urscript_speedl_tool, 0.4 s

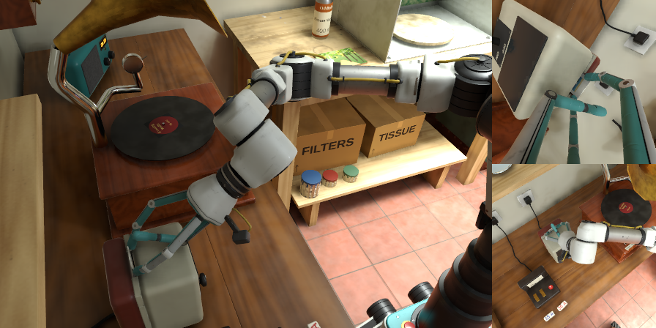R -180 630 431, -74 62 -27, -57 -79 -23, 62, tips 0 53 154, 26 14 201, -26 14 201. Camera 794, 0 68 73, 100 0 0

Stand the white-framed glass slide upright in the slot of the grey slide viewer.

speedl(in_tool([-0.001, 0.000, -0.002, 0.00, 0.00, 0.00]), a=5)
rq_move(167)
set_thumb([0.000, 0.000, 0.000])
set_index([0.028, 0.015, 0.001])
set_middle([-0.030, 0.014, 0.001])
